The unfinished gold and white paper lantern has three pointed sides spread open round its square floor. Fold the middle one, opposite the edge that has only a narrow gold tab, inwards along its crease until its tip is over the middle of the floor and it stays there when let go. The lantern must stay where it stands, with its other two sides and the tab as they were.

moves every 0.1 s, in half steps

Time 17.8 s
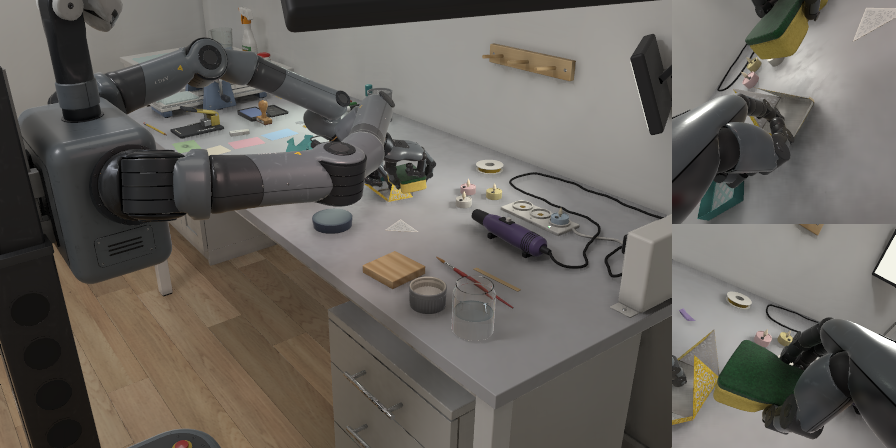C526 R538654634517595527593476527043t517518623i526577624m506577624r486543556e497606524 L516676666510600500404509525000t535423594i530390621m506460564r487463559e426583637

R496510514
R494512518
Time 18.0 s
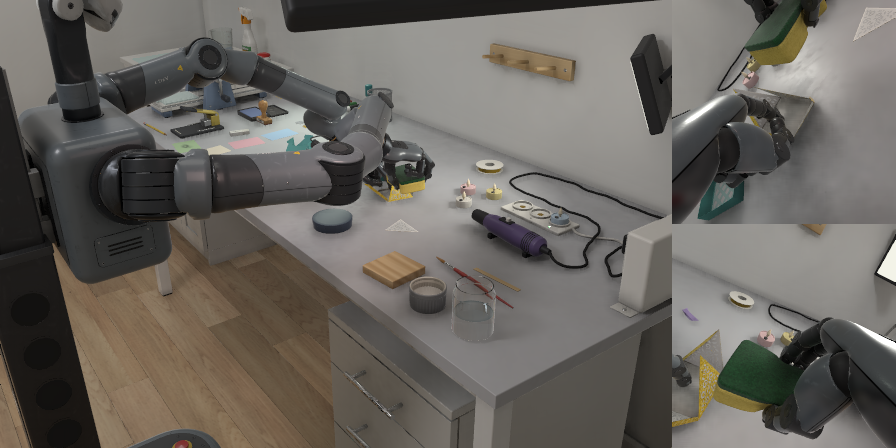C526 R537655635517595527593476527043t517518623i526577624m506577624r486543556e497606526 L516676666510600500404509525000t535423594i530390620m506460564r487463559e426583637

R492512519
R491510520
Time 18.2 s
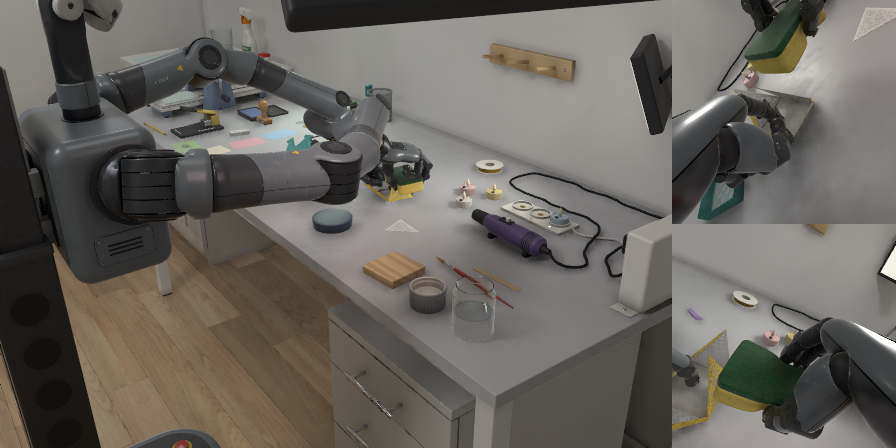C526 R536656638517595527593476527043t517518623i526577624m506577624r486543556e496607528 L516676666510600500404509525000t535423594i530390620m506460564r487463559e426583637

R493510521
R493508521
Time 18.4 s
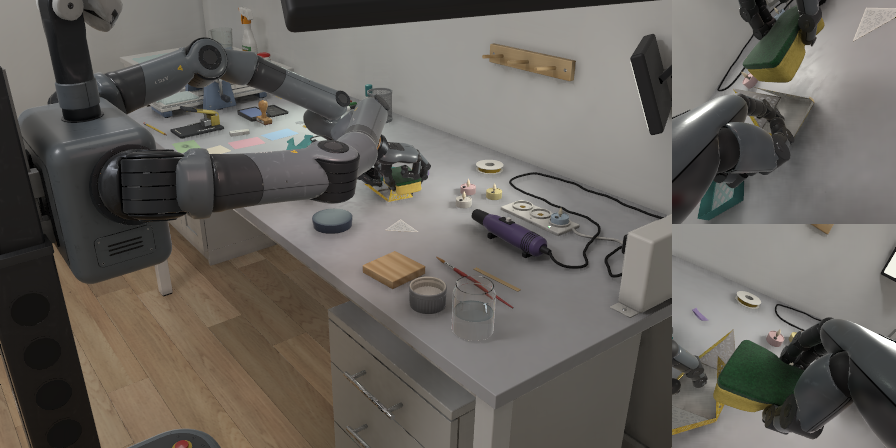C526 R535657640517595527593476527043t517518623i526577624m506577624r486543556e495607531 L516676666510600500404509525000t535423594i530390620m506460564r487463559e426583637

R492504519
R494500515
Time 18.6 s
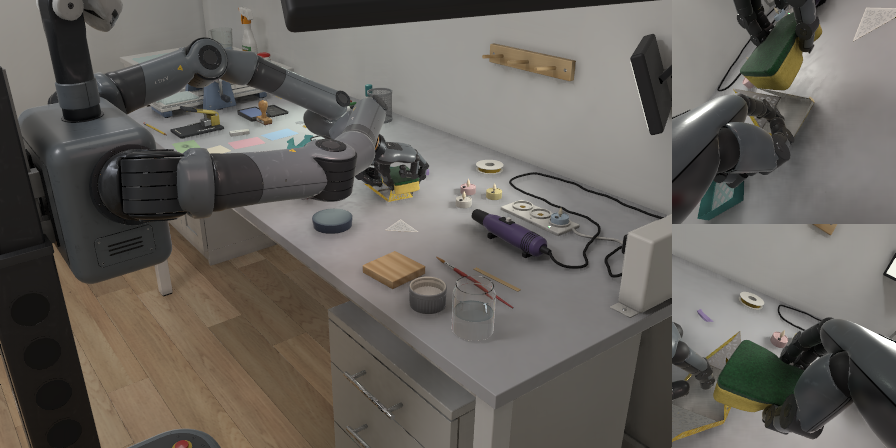C526 R534658642517595527593476527043t517518623i526577624m506577624r486543556e494607533 L516676666510600500404509525000t535423594i530390620m506460564r487463559e426583637

R496500511
hold
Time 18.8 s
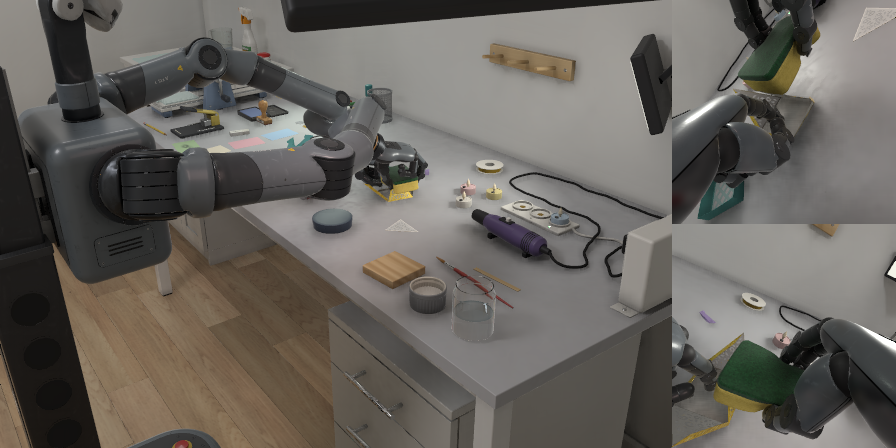C526 R534658643517595527593476527043t517518623i526577624m506577624r486543556e493607534 L516676666510600500404509525000t535423594i530390620m506460564r487463559e426583637

R500498497
R504496492
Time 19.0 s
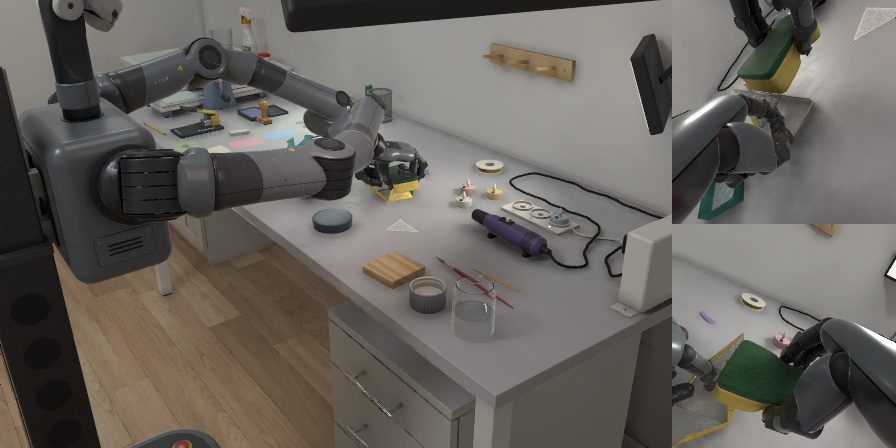C526 R534657643517595527593476527043t517518623i526577624m506577624r486543556e493607534 L516676666510600500404509525000t535423594i530390620m506460564r487463559e426583637

R508494481
R512490473
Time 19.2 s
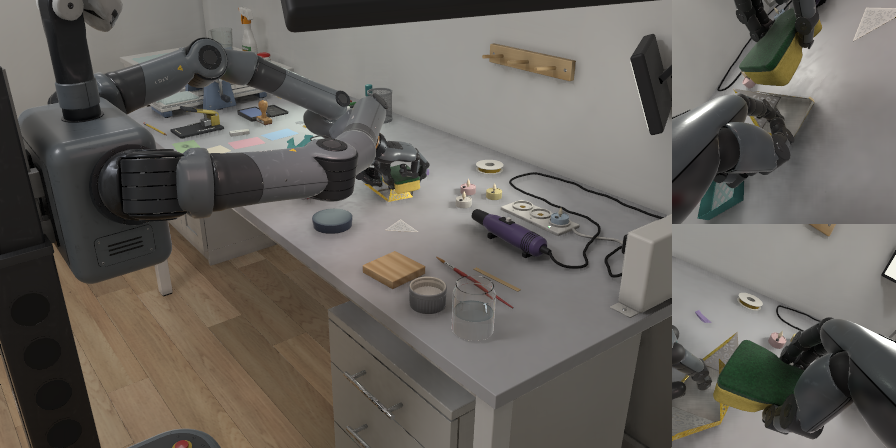C526 R535656640517595527593476527043t517518623i526577624m506577624r486543556e494607532 L516676666510600500404509525000t535423594i530390620m506460564r487463559e426583637

R512488473
R510486474
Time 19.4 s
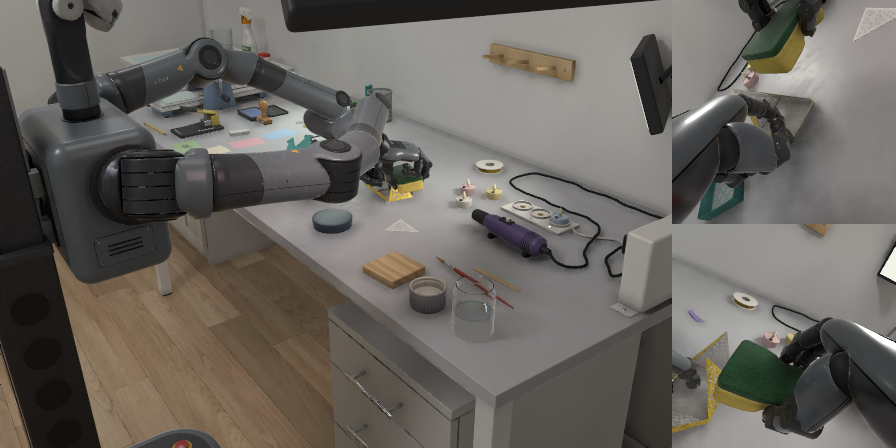C526 R536655638517595527593476527043t517518623i526577624m506577624r486543556e496606529 L516676666510600500404509525000t535423594i530390620m506460564r487463559e426583637

R508488478
R506490485
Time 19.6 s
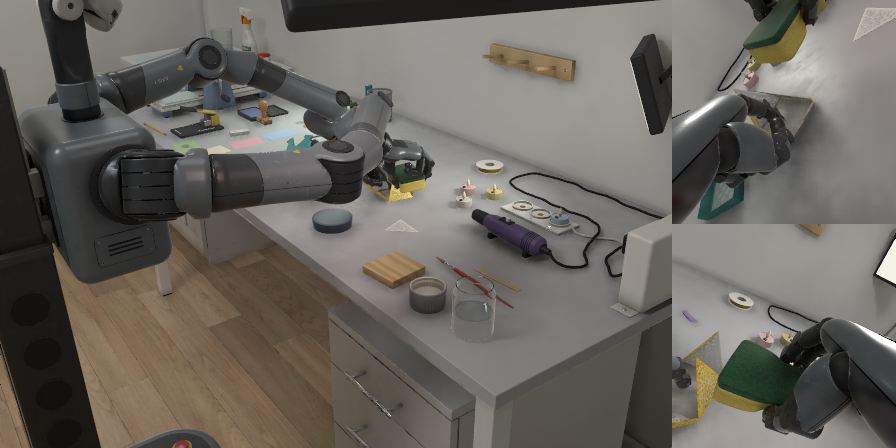C526 R537654635517595528593476527043t517518623i526577624m506577624r486543556e497606526 L516676666510600500404509525000t535423594i530390620m506460564r487463559e426583637

hold
hold
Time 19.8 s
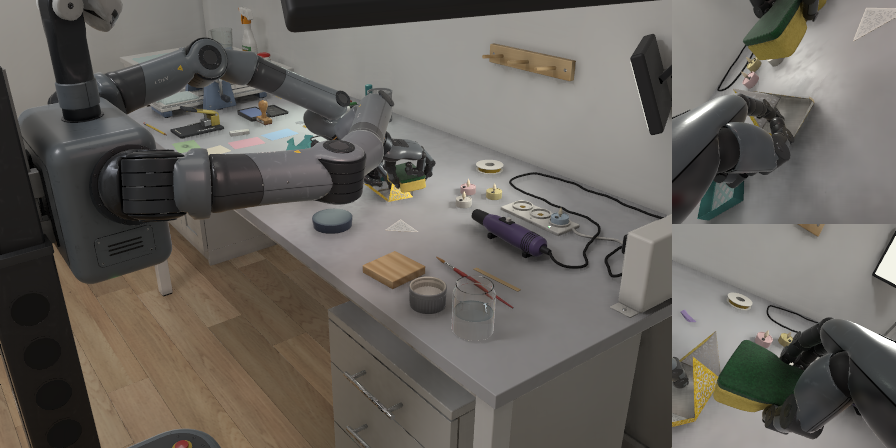C526 R538653634517595527593476527043t517518623i526577624m506577624r486543556e497605525 L516676666510600500404509525000t535423594i530390620m506460564r487463559e426583637

hold
R506492488 L500498500
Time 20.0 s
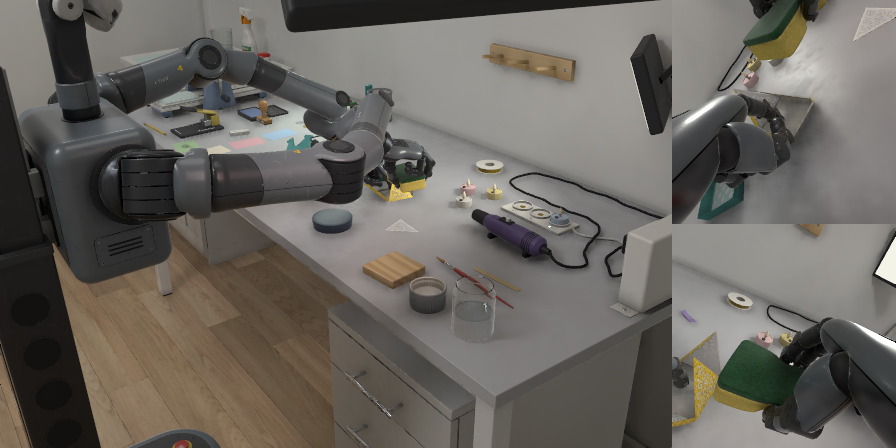C526 R538653634517595527593476527043t517518623i526577624m506577624r486543556e497605525 L516675666510600500404509525000t535423594i530390620m506460564r487463559e426583637

R512480470500502500500 L502494499
R522468444500510500500e515492452 L503486498
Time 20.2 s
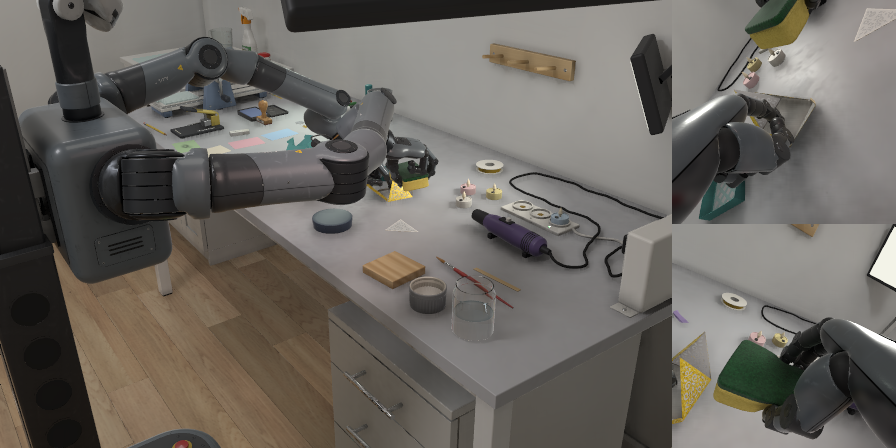C526 R539650630517595527594476525043t517518623i526577624m506577624r486543556e499604522 L517675666509600500403509525000t535423594i529391621m506460564r487463559e426583637

R529458421500518503500 L502480499
R533458410500524503500 L497476502i500499500
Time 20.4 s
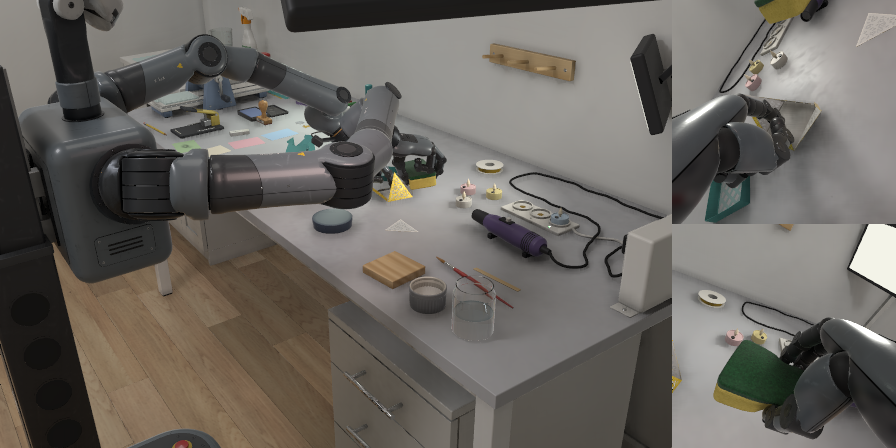C526 R542647623518595526595476520043t517518623i526577624m506577624r486543556e501603515 L517673666509600500403509525000t535423594i529392621m506460564r487463559e426581637

R535462406500530503500 L492476506
R536468404500534503500 L485464517
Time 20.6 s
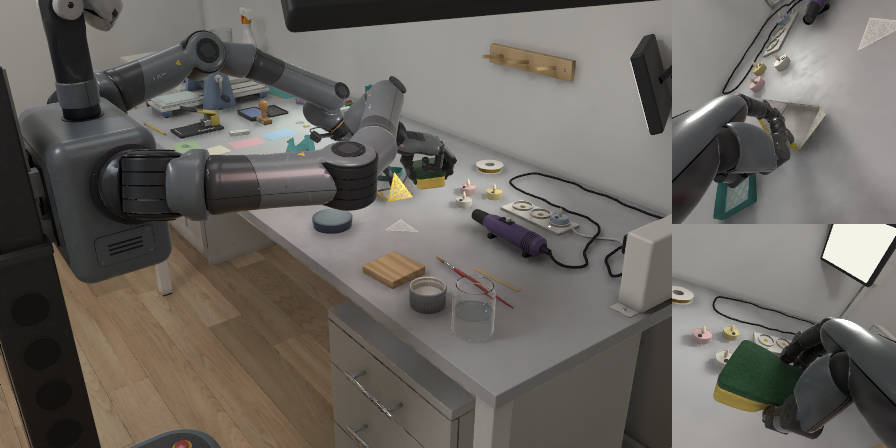C526 R546643613520595524597477509043t517518623i526577624m506577624r486543556e502600509 L516670666509600500404509525000t535423594i529391621m506460564r487463559e425579637

R536472404500534503500 L479450525
R537476402500532503500 L476444527
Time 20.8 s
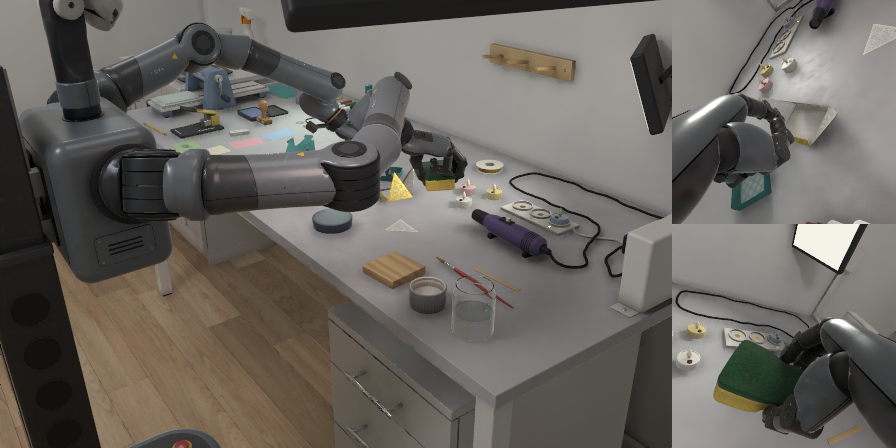C526 R550640602522595522597478497043t517518623i526577624m506577624r486543556e502598502 L514665669509600501403509525000t535423594i529390621m506460564r487463559e423575638

R537480402500532503500 L476444527
R538484400500534503500 L478442527
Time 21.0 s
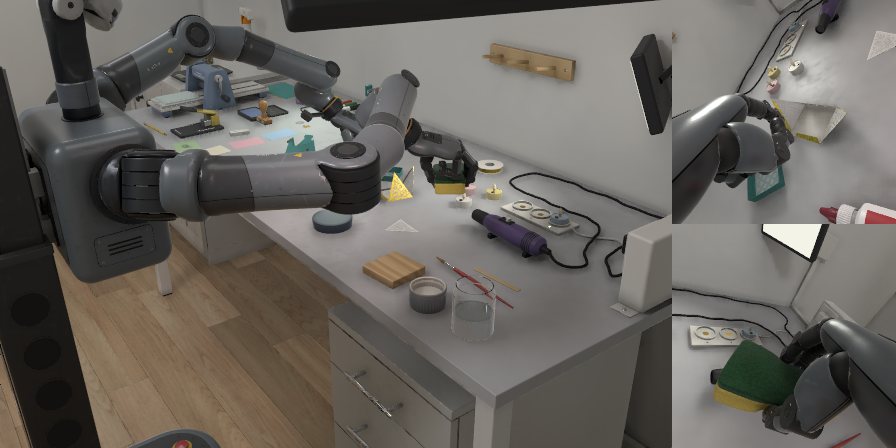C526 R556637588524595519596479482043t517518623i526577624m506577624r486543556e502596496 L511657673509600501404509525000t535423594i529390621m506460564r487463559e420571639

R538488400501534504500 L480444526
R538490400501532504500 L482448522
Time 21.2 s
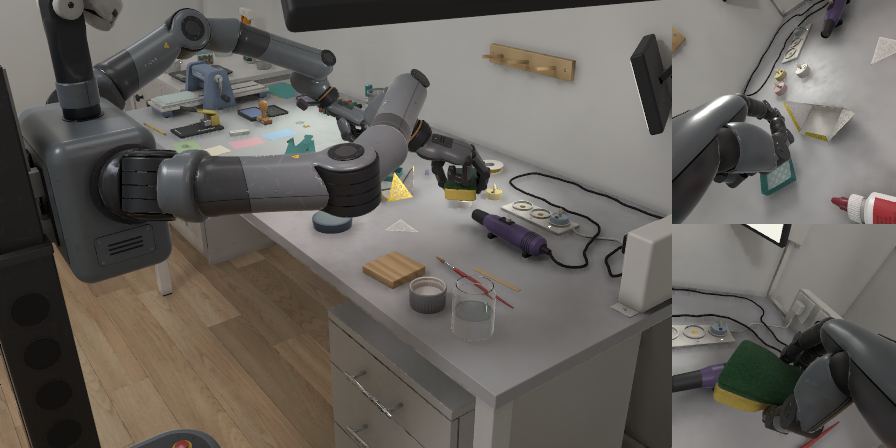C526 R560636577525595517593481470043t517518623i526577624m506577624r486543556e502595491 L509651676509600501404509525000t535423594i529390621m506460564r487463559e418568639

R538492400500532503500 L485454517
R538496400500532503500 L490466510
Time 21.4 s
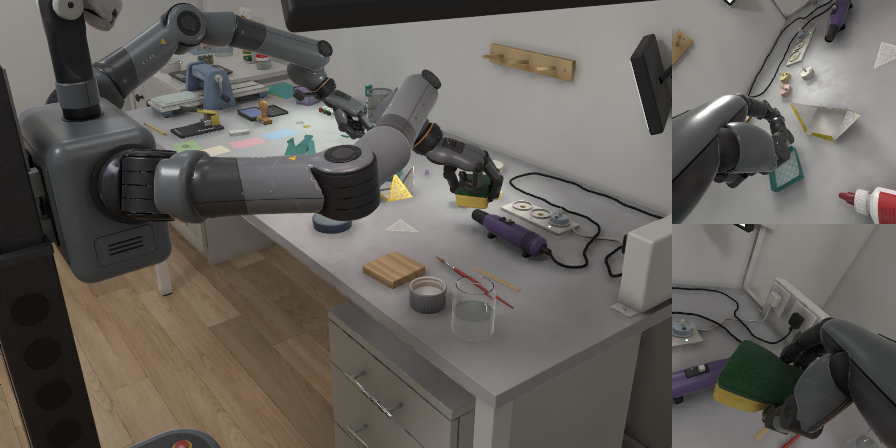C526 R564635566526596514589482458043t517518623i526577624m506577624r486543556e501594485 L507646677509600501404509525000t535423594i529390621m506460564r487463559e416565639

R539500402500532503500 L495482507
R539504402500534503500 L498492504
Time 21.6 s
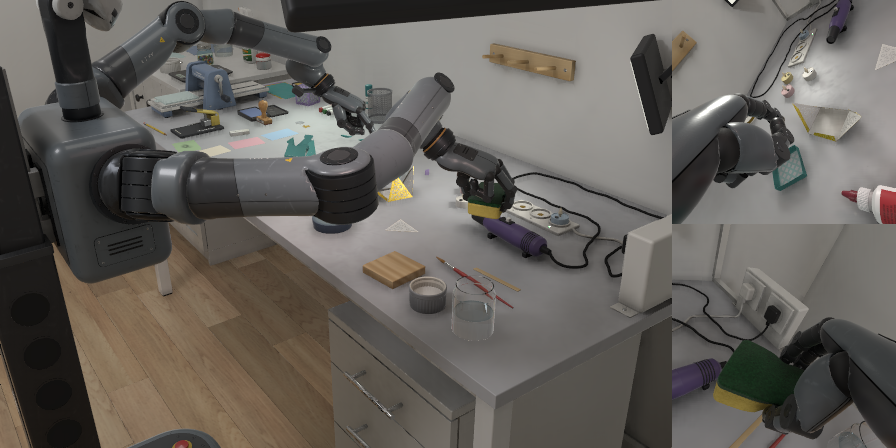C526 R569635555526596511583483448043t517518623i526577624m506577624r486543556e500593481 L507645678509600501404509525000t535423594i529390621m506460564r487463559e415564639

R538508403500532503500
R538514400500532503500
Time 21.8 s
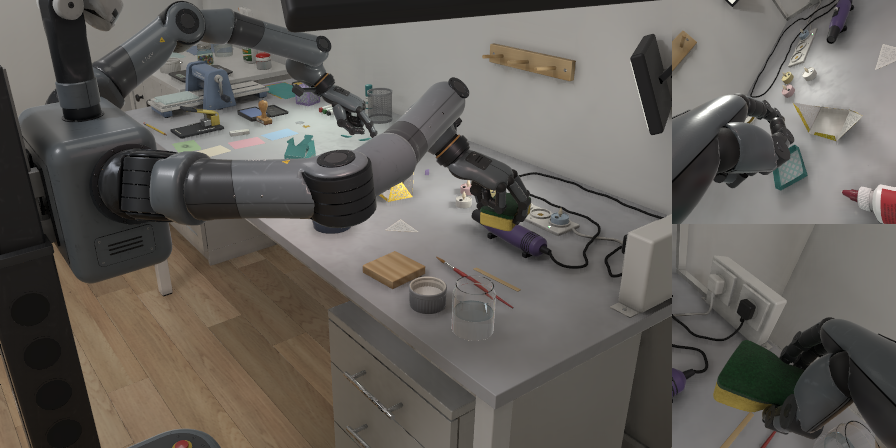C526 R573636544526596508577484438043t517518623i526577624m506577624r486543556e499592477 L507645678509600501404508525000t535423594i529390621m506460564r487463559e415564639

R537518402500532503500
R538524403500532503500
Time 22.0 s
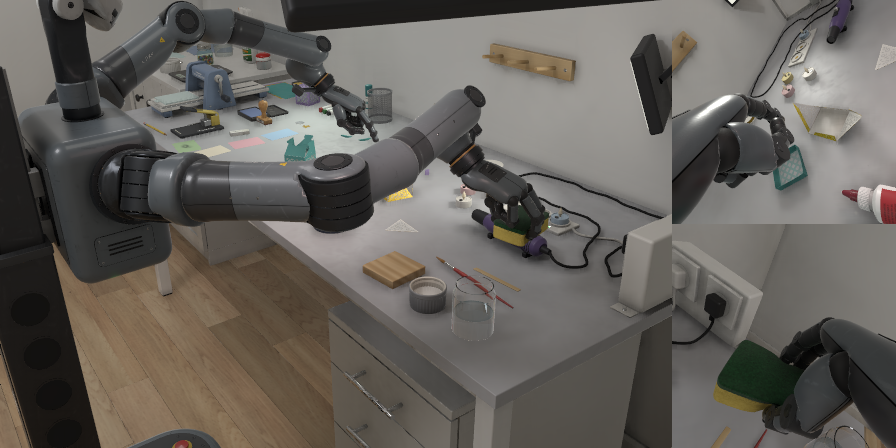C526 R576638536526596506571485431043t517518623i526577624m506577624r486543556e498593474 L507645678509600501404509525000t535423594i529390621m506460564r487463559e415564639

R538532406500532503500
R536540410498530501500e497522490
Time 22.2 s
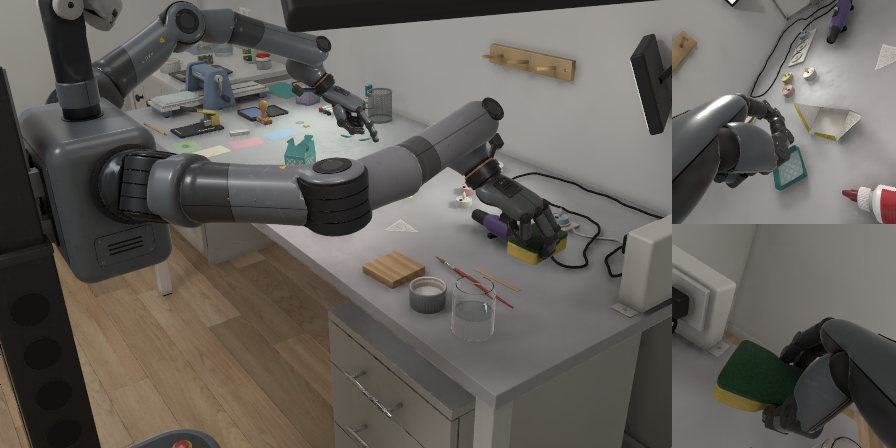C526 R582642523525597502559486421043t517518623i526577624m506577624r486543556e497593473 L507645678509600501404509525000t535423594i529390621m506460564r487463559e415564639

R532550415498526501500e499526493
R529566424500516500500e496520488
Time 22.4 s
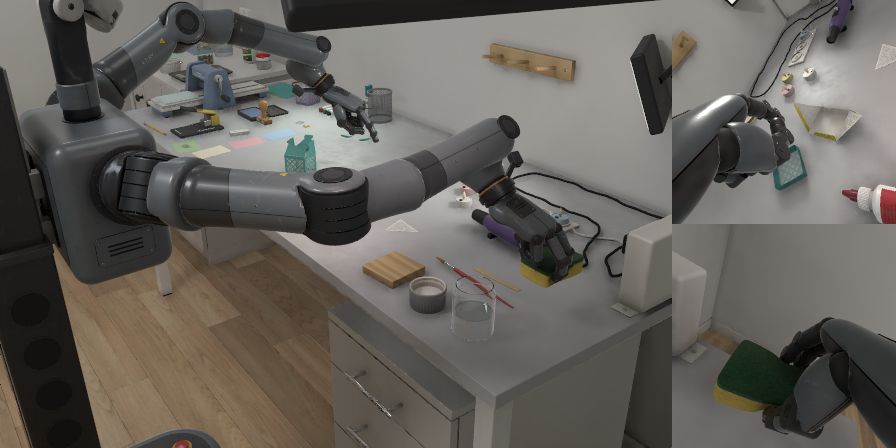C526 R585649514524597499552486416043t517518623i526577624m506577624r486543556e497596472 L507645678509600501404508525000t535423594i529390621m506460564r487463559e415565639

R524574437e493522485
R515572458
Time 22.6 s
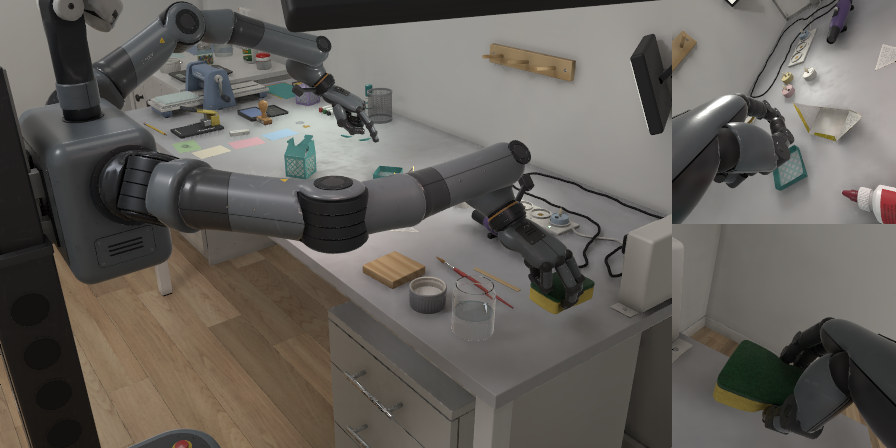C526 R588657507525597499551486415043t517518623i526577624m506577624r486543556e497599470 L507645678509600501404509525000t535423594i529390621m506460564r487463559e415564639

R507562477
R503544490
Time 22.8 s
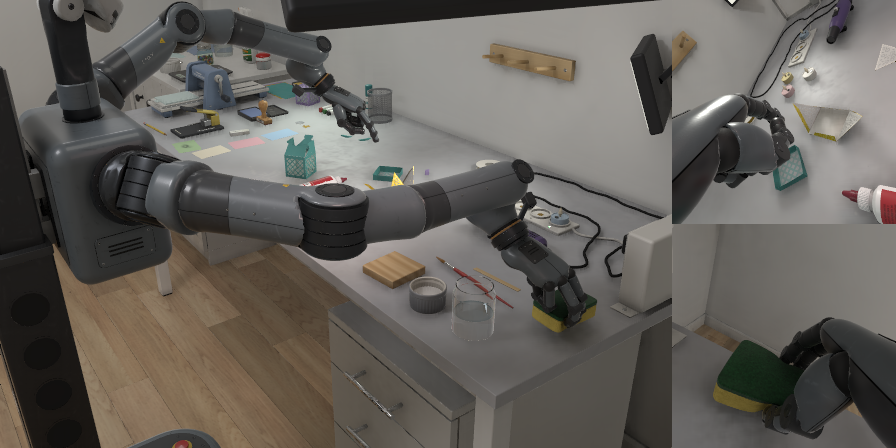C526 R588663505525597499551486415043t517518623i526577624m506577624r486543556e496601470 L507645678509600501404508525000t535423594i529390621m506460564r487463559e415564639

R500528497
R500518500
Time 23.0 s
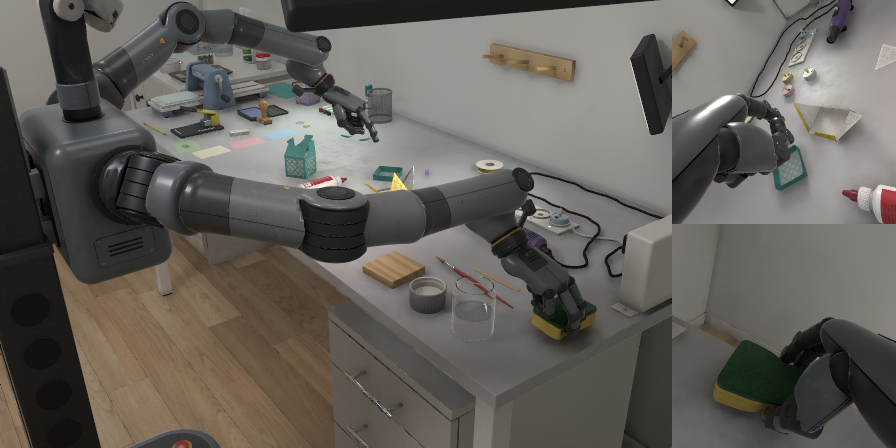C526 R588666505525597499551486415043t517518623i526577624m506577624r486543556e496603470 L507645678509600501404508525000t535423594i529390621m506460564r487463559e415564639

R500516500
R500516500
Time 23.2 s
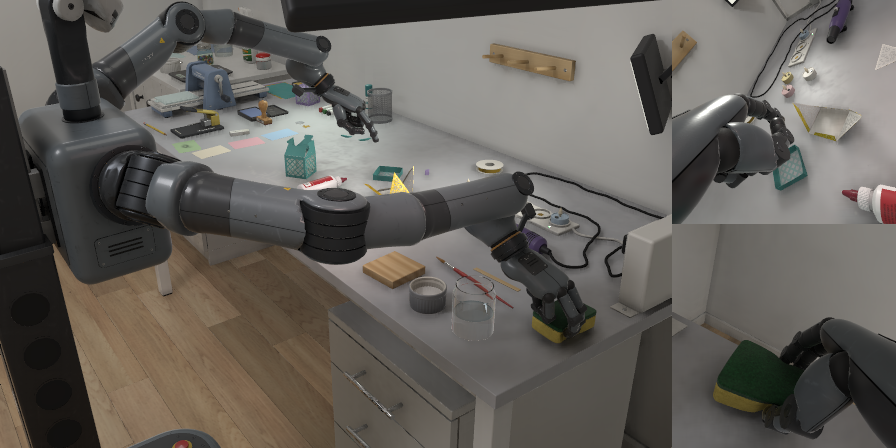C526 R589668505525597499551486415043t517518623i526577624m506577624r486543556e497603471 L507645678509600501404508525000t535423594i529390621m506460564r487463559e415564639

R498514501
hold
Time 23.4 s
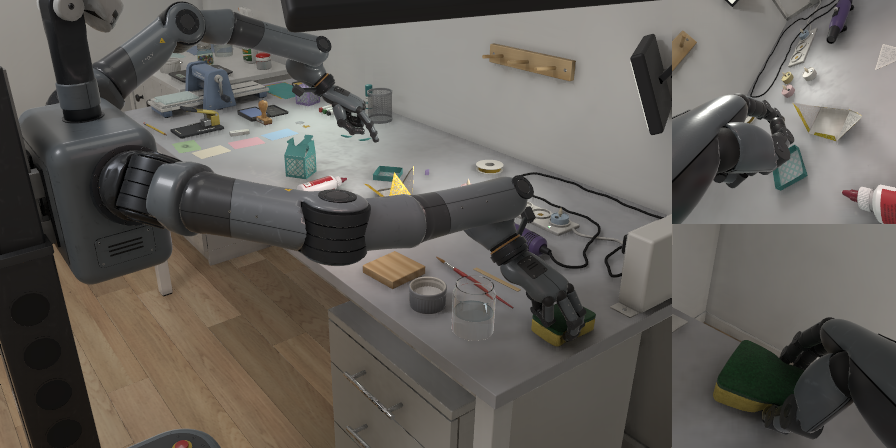C526 R588669505525597499551486415043t517518623i526577624m506577624r486543556e497604471 L507645678509600501404508525000t535423594i529390621m506460564r487463559e415564639

hold
hold
Rt500505500i500499501m500498500r500500501
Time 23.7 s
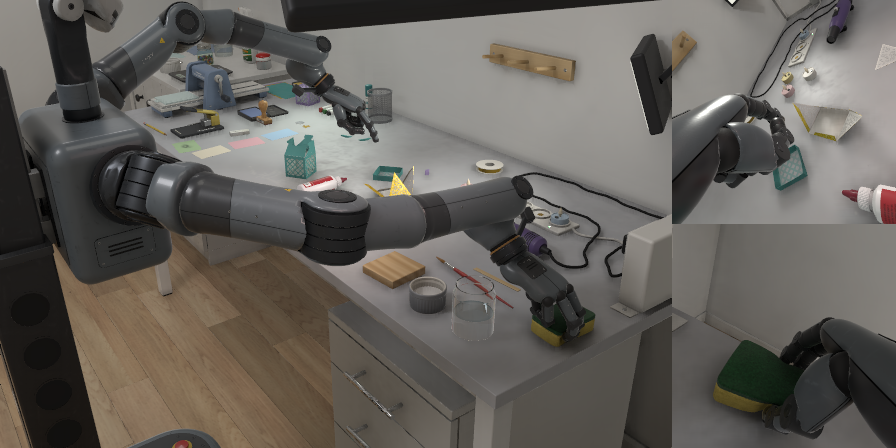C526 R588670505525597499551486415043t517518623i526577624m506577624r486543556e497604471 L507645678509600501404508525000t535423594i529390621m506460564r487463559e415564639

Rt500493502i501508502m500508501r500499505
Rt500481501i501515501m500519501r500497507
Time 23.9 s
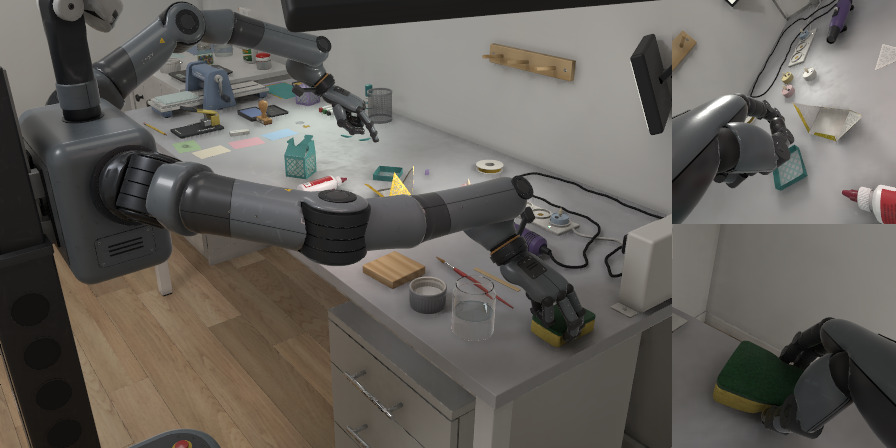C526 R588670505525597499551486415049t517515624i527581625m506580625r487542558e497604471 L507645678509600501404508525000t535423594i529390621m506460564r487463559e415564639

Rt500480500i502516500m500520500r500499506
Rt500482498i501515498m500515499r500500506
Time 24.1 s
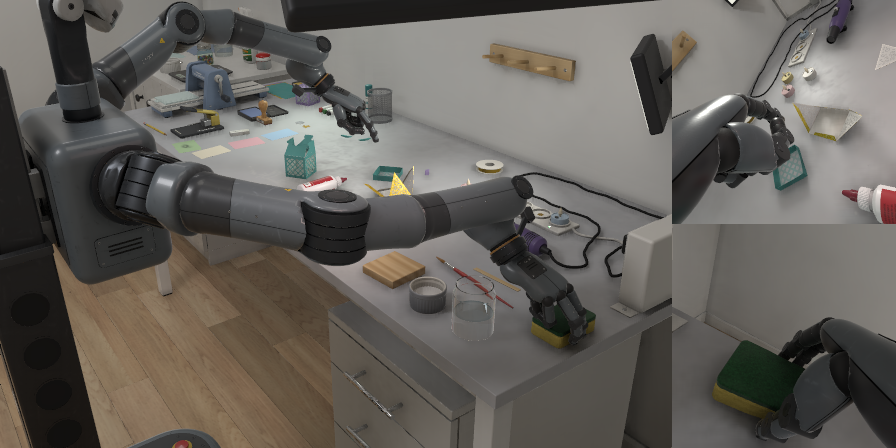C526 R588669505525597499551486415075t517502625i528592626m506594626r487540563e497604471 L507645678509600501404508525000t535423594i529390621m506460564r487463559e415564639

Ri501508499m500506499r500500504
Rt500497499
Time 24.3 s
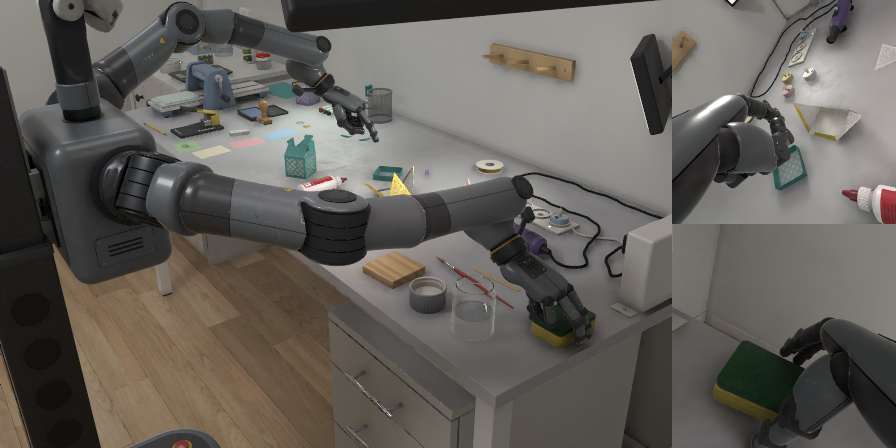C526 R588669505525597499551486415091t517493623i528599625m506601625r487541566e497604471 L507645678509600501404508525000t535423594i529390621m506460564r487463559e415564639

hold
R499496498
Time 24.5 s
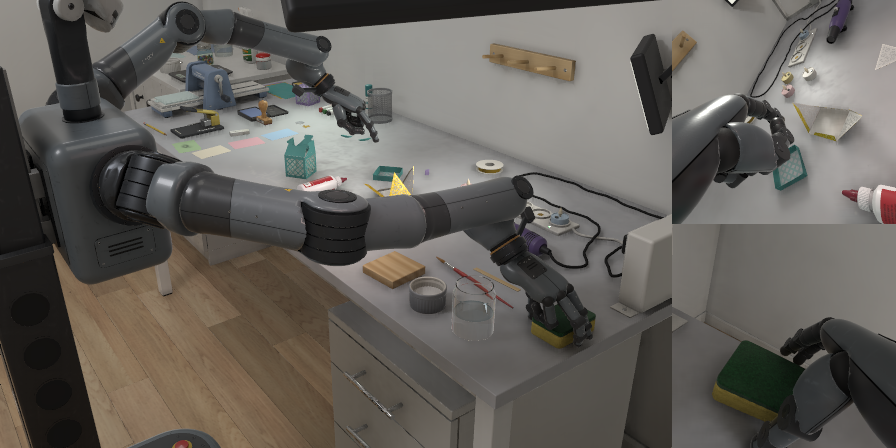C526 R588670505525597499551486415091t517493623i528600625m506600625r487540566e497604471 L507645678509600501404508525000t535423594i529390621m506460564r487463559e415564639

R499488498
R496470498
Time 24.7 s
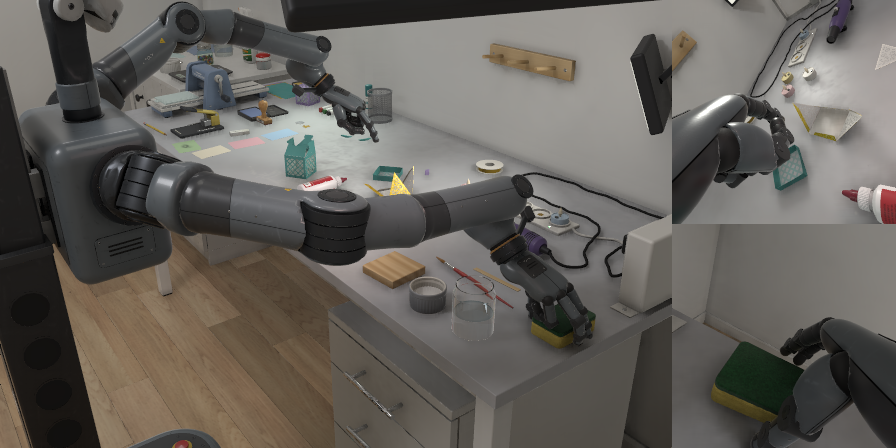C526 R588669505525597499551486415091t517493623i528600625m506600625r487540566e497604471 L507645678509600501404508525000t535423594i529390621m506460564r487463559e415564639

R491452495
R488438492
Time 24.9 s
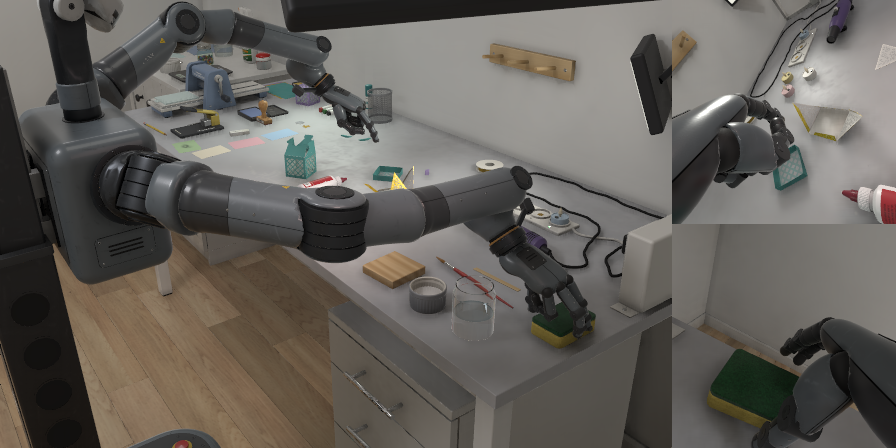C526 R587664505525597499551486415091t517493623i528600625m506600625r487540567e496601469 L507645678509600500404508525000t535423594i529390621m506460564r487463559e415564639

R484428490
R480422488
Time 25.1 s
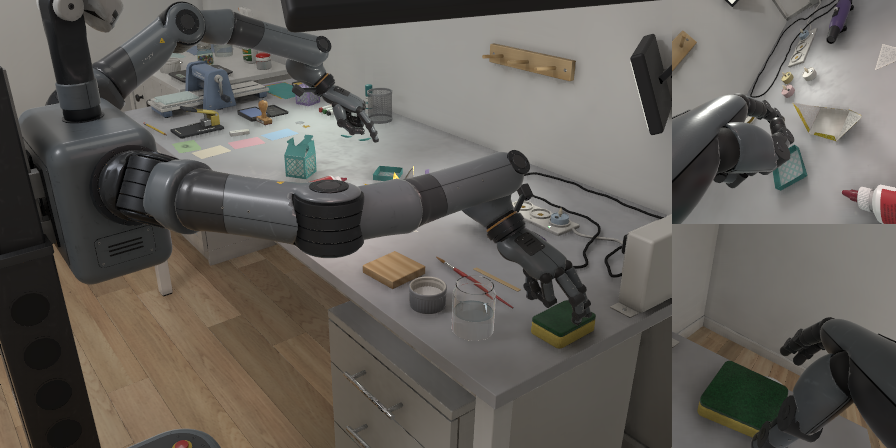C526 R586656504525597499551486415091t517493623i528600625m506600625r487540567e495598466 L507645678509600500404508525000t535423594i529390621m506460564r487463559e415564639

R478422485
R480436488
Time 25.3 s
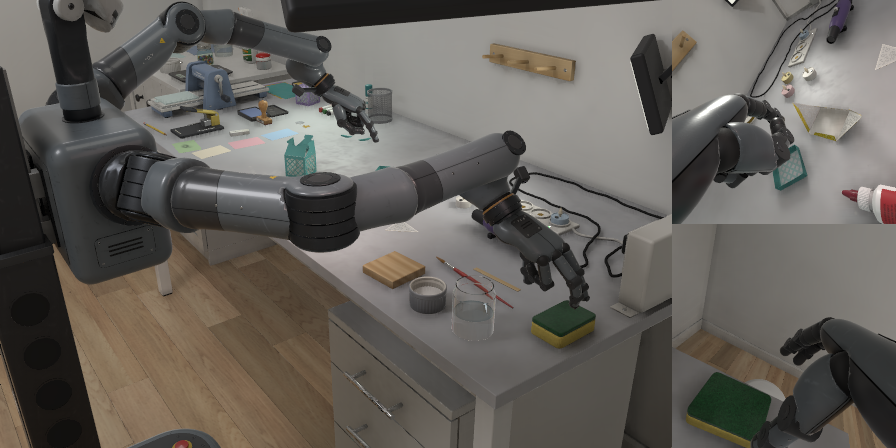C526 R583647502525597499551486415091t517493623i528600625m506600625r487540567e493594463 L507645678509600500404508525000t535423594i529390621m506460564r487463559e415565639

R485458491
R493478495
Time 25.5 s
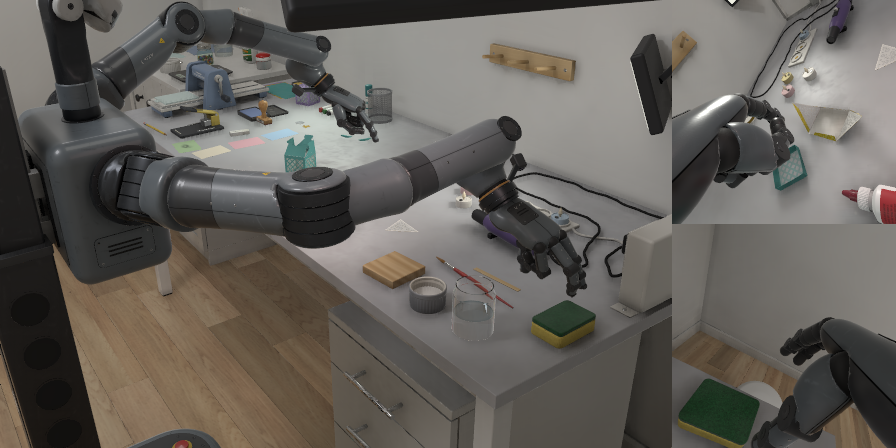C526 R581642501525597499551486415091t517493623i528600625m506600625r487540567e491591461 L507645678509600501404509525000t535423594i529390621m506460564r487463559e415565639

R499492498
hold
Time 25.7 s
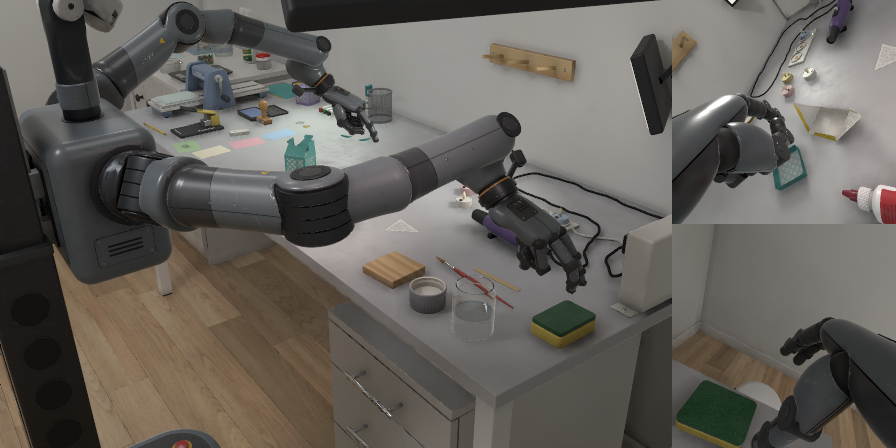C526 R581641501525597499552486415091t517493623i528600625m506600625r487540567e491591460 L507645678509600501404508525000t535423594i529390621m506460564r487463559e415564639

hold
hold
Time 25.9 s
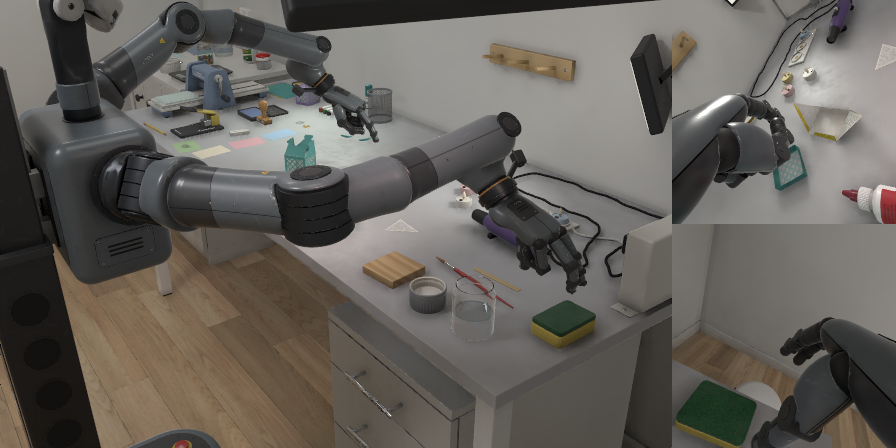C526 R581641501525597499551486415091t517493623i528600625m506600625r487540567e491591460 L507645678509600501404508525000t535423594i529390621m506460564r487463559e415564639

hold
hold
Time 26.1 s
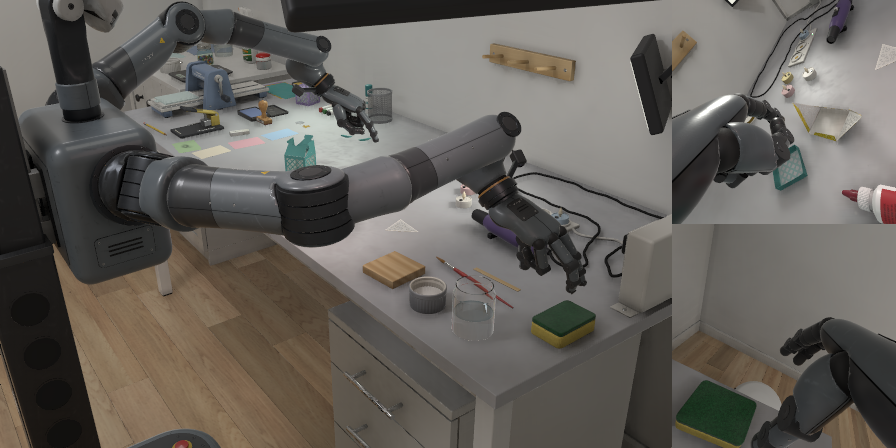C526 R581641501525597499551486415091t517493623i528600625m506600625r487540567e491591461 L507645678509600501404508525000t535423594i529390621m506460564r487463559e415564639

hold
hold
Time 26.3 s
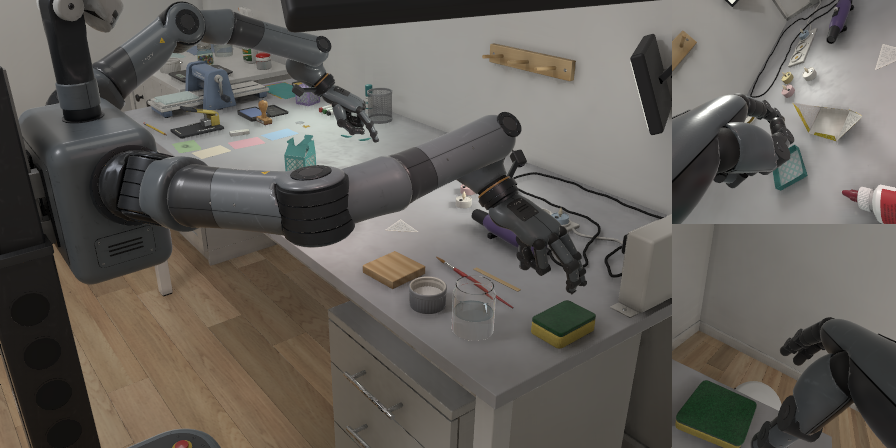C526 R581641501525597499551486415091t517493623i528600625m506600625r487540567e491591461 L507645678509600501404508525000t535423594i529390621m506460564r487463559e415564639

hold
hold
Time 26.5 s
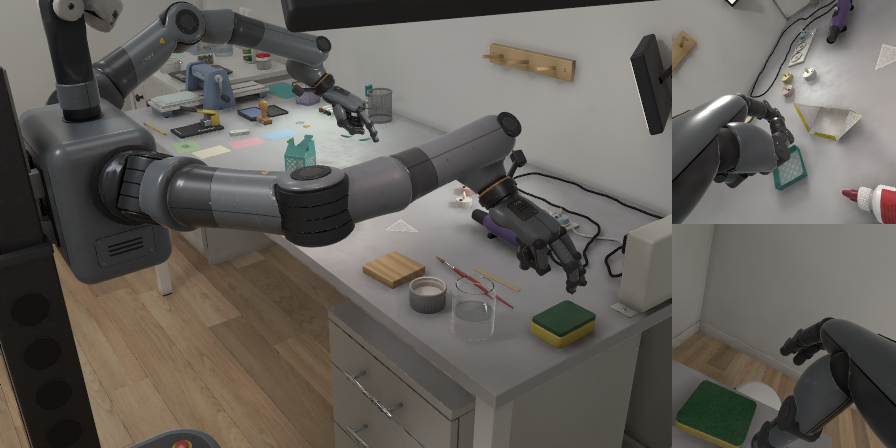C526 R581641501525597499551486415091t517493623i528600625m506600625r487540567e491591461 L507645678509600501404508525000t535423594i529390621m506460564r487463559e415564639

done
